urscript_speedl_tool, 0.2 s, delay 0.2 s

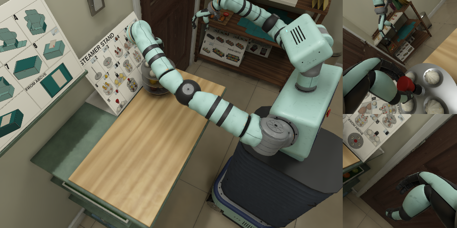R 155 769 1113, 0 100 0, -88 0 47, 43, tips 13 12 104, 20 67 105, 5 68 106. L -55 736 855, -1 100 0, -48 0 -88, 31, tips 14 -18 104, 20 -61 106, 5 -60 105. Base. Camera 1795, 1 81 59, 100 -1 0

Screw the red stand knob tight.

speedl(in_tool([0.002, 0.001, 0.000, 0.00, 0.00, 0.00]), a=5) # right
rq_move(118) # right
set_thumb([0.000, 0.000, 0.000]) # right
set_index([0.000, 0.000, 0.000]) # right
set_middle([0.000, 0.000, 0.000]) # right
speedl(in_tool([0.002, 0.006, -0.001, -0.02, 0.00, -1.80]), a=5) # left
rq_move(136) # left
set_thumb([0.000, 0.000, 0.000]) # left
set_index([0.000, 0.000, 0.000]) # left
set_middle([0.000, 0.000, 0.000]) # left
set_base([0.000, 0.000, 0.00])
